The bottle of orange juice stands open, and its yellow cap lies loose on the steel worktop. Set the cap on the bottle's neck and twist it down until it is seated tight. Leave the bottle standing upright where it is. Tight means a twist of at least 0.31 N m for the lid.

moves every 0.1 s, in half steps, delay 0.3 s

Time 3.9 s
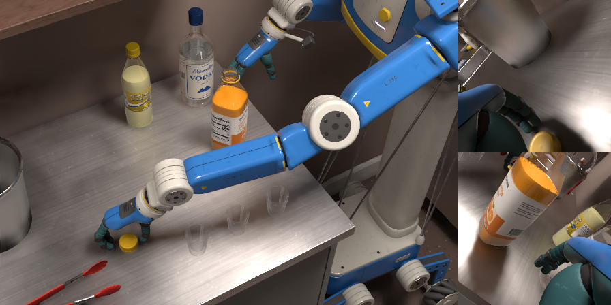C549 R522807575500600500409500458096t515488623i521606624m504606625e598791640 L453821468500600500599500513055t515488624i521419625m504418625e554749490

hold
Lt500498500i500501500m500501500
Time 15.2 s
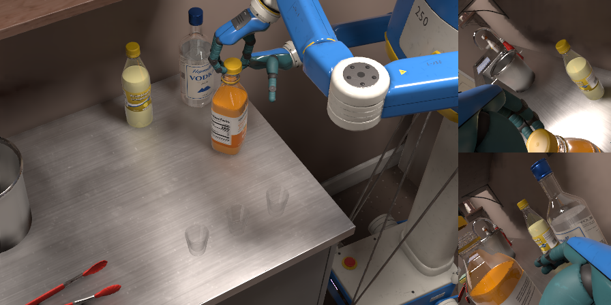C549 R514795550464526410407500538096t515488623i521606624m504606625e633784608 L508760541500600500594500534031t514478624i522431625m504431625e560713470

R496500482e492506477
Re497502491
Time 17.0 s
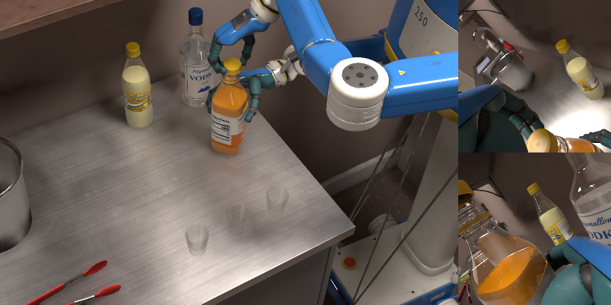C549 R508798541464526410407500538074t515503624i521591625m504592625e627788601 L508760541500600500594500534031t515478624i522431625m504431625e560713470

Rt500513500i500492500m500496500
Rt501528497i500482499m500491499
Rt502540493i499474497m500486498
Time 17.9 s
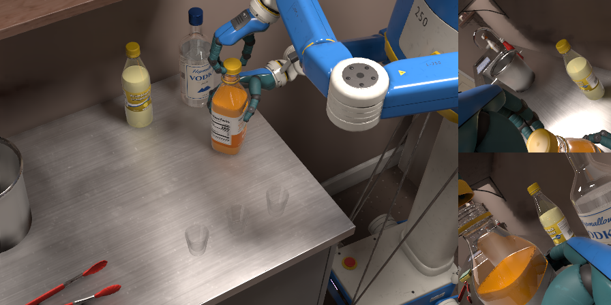C549 R508798541464526410407500538067t515507624i521588625m504589625e627788601 L508760541500600500594500534031t517478624i519431625m504432625e560713470

Lt500463486
hold
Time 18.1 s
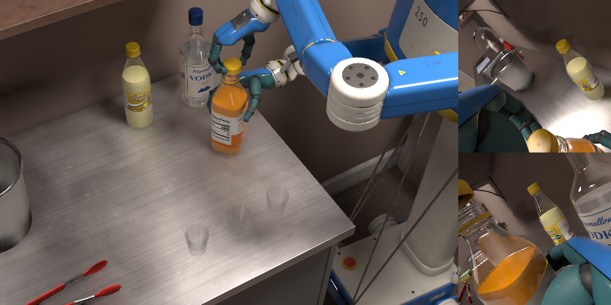C549 R508798541464526410407500538067t515507624i521588625m504589625e627788602 L508760541500600500594500534031t518478624i518431625m504432624e560713470

hold
R503498503
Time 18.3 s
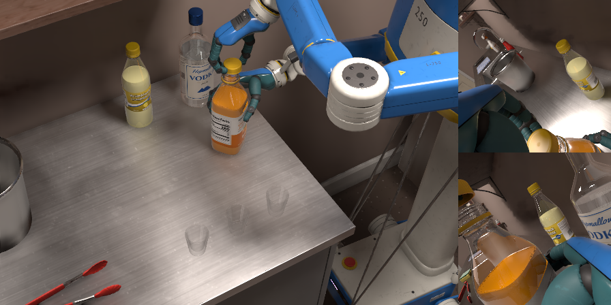C549 R508798541464526410407500537067t515507624i521588625m504589625e627788602 L508760541500600500594500534031t519478624i518431625m504432624e560713470

Lt499463486
hold
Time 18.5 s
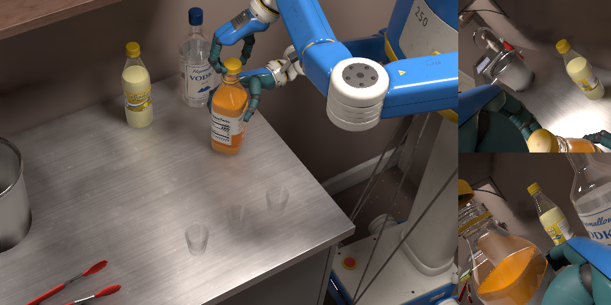C549 R508798541464526410407500537067t515507624i521588625m504589625e627788602 L508760541500600500594500534031t518478624i518431625m504432624e560713470

hold
L503498500
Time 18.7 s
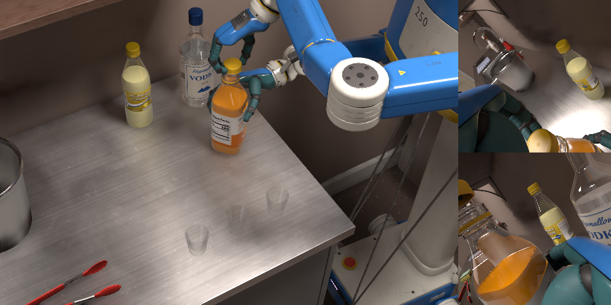C549 R508798541464526410407500537067t516507625i521588625m504589625e627788602 L508760541500600500594500534031t518478624i518431625m504432624e560713470

L500502500
L499506501
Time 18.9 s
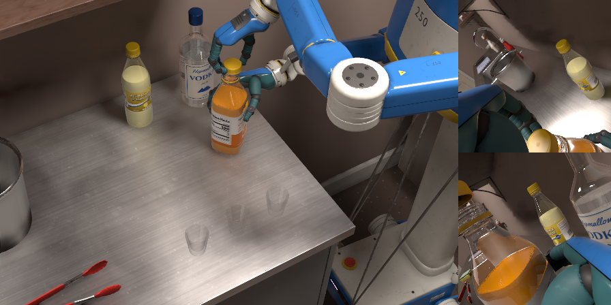C549 R508798541464526410407500537067t516507625i521588625m504589625e627788602 L508760541500600500594500534031t517478624i518431625m504432624e560713470

L497510503t499463486i501524492m502513495
L500510503
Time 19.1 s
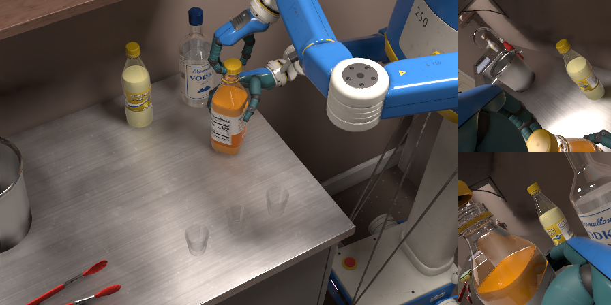C549 R508798541464526410407500537067t516507625i521588625m504589625e627788602 L508760541500600500594500534031t516478624i518431625m504432624e560713470

L501510501
L503508500
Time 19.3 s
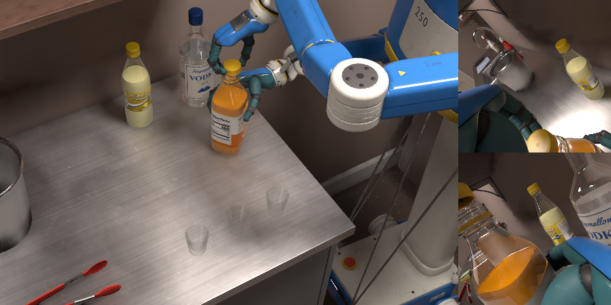C549 R508798541464526410407500537067t516507625i521588625m504589625e627788602 L508761541500600500594500534032t516478624i518431625m504432624e560714470

L503510500
L503496500
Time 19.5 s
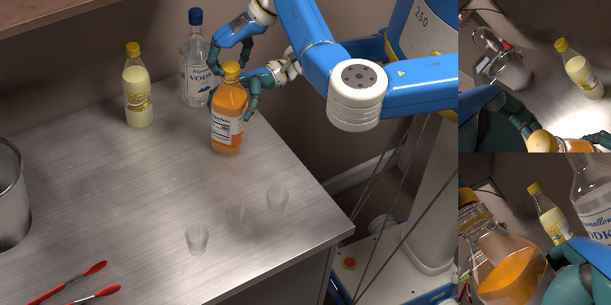C549 R508798541464526410407500537067t516507625i521588625m504589625e627788602 L508763541500600500594500534032t513478624i519431625m505431625e560714470

Lt505464487
hold
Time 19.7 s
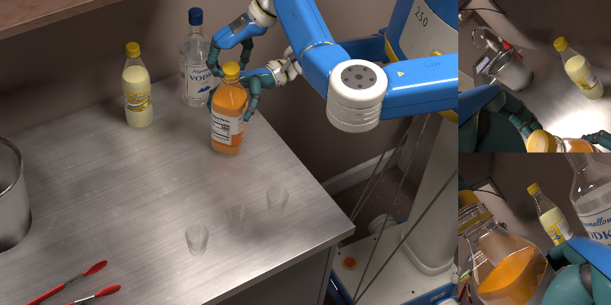C549 R509798541464526410407500537067t516507625i521588625m504589625e627788602 L508763541500600500594500534032t512477624i519431625m505430625e560715470

Rt501540492
hold
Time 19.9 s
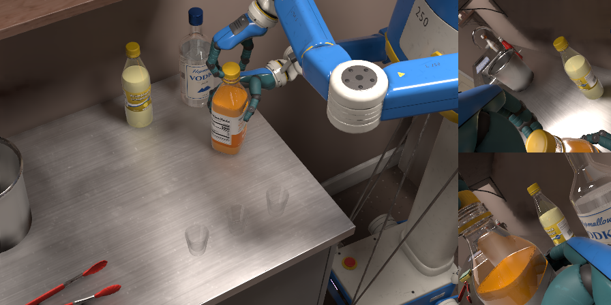C549 R509798541464526410407500538067t516507625i521588625m504589625e627788602 L508763541500600500594500534032t511477624i520431625m505430625e560715470

Lt506464487
hold
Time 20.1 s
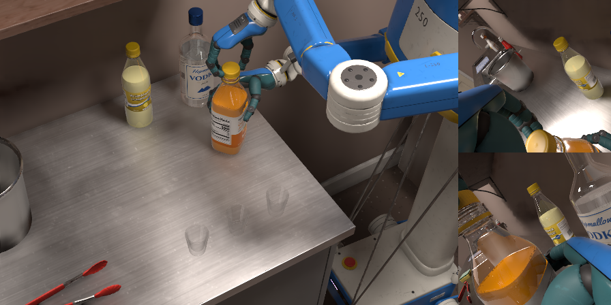C549 R508798541464526410407500538067t516507625i521588625m504589625e627788602 L507763541500600500594500534032t511477624i520431625m505430625e560715470

L503494503
L503494506499498499500
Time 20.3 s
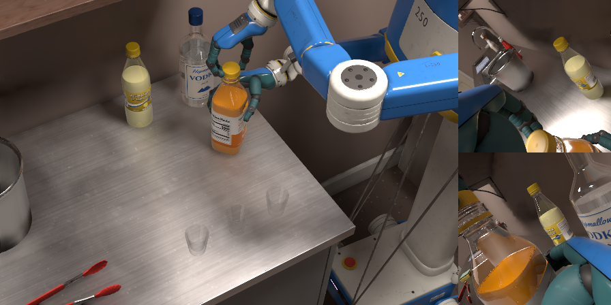C549 R509798541464526410407500538067t515507625i521588625m504589625e627788602 L508763541500600500594500534032t511478624i520431625m505430625e560715470

L504498504
L503506503
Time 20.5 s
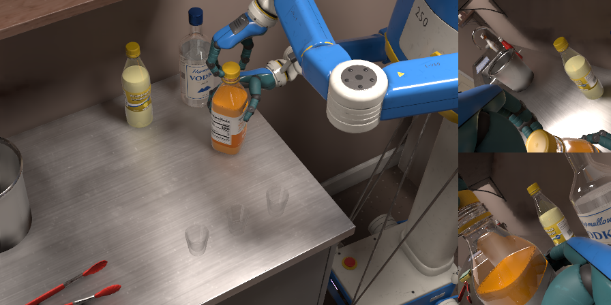C549 R509798541464526410407500538067t515507625i521588625m504589625e627788602 L508763541500600500594500534032t513478624i520431625m505430625e560715470

L501510499t506464487
L503498500
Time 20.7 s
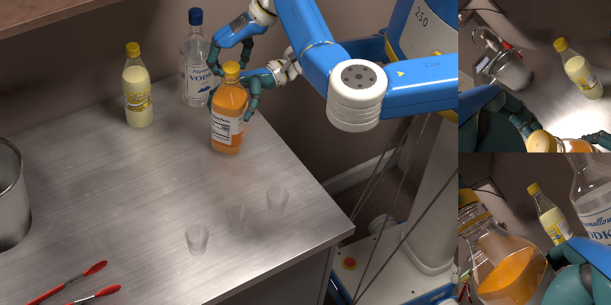C549 R509798541464526410407500538067t515507625i521588625m504589625e627788602 L508763542500600500594500534032t513478624i520431625m505430625e560714472

L503494500
hold
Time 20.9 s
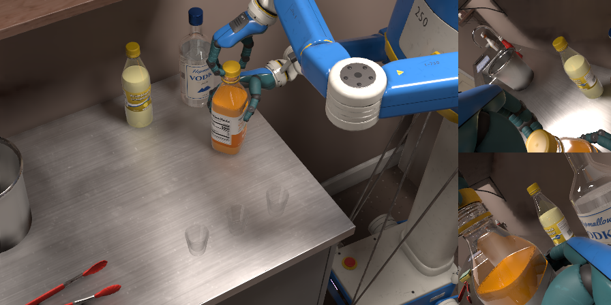C549 R509798541464526410407500538067t515507625i521588625m504589625e627788602 L508763542500600500594500535032t514478624i520431625m505431624e560715472

hold
R501498499
